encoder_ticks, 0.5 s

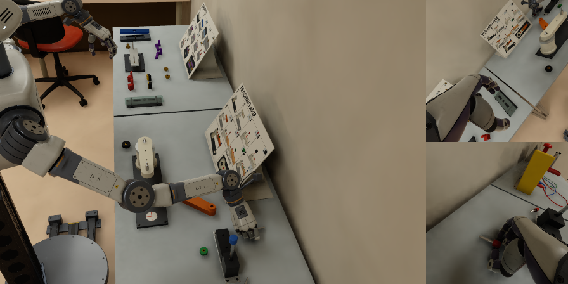R joints 49 24 -33 41 -2 -76 116, 696 -471 -2, 33 -6 -94, -17 -99 0, 14, tips 17 26 106, 17 68 108, 6 43 74, -10 41 66, -21 39 60. L joints 89 98 -77 116 107 -66 -18, 422 410 305, 0 0 -100, -82 58 0, 65, tips 15 -7 125, 24 -87 126, 7 -87 126, -10 -41 66, -22 -39 60. Torso joints 731. Base. Camera 146 -1116 1119, 37 66 -65, 90 -44 6
2604,2316,1670,2515,2026,1188,3371,14,17,26,106,17,68,108,6,43,74,-10,41,66,-21,39,60,3061,3164,1177,3371,3260,1300,1847,65,15,-7,125,24,-87,126,7,-87,126,-10,-41,66,-22,-39,60,731,0,0,2048

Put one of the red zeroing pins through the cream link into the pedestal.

2603,2316,1671,2515,2026,1188,3372,6,17,31,106,18,60,108,6,43,75,-10,41,66,-21,39,60,3061,3165,1177,3371,3261,1301,1847,65,15,-7,125,24,-87,126,7,-87,125,-10,-41,65,-21,-39,59,731,0,0,2048
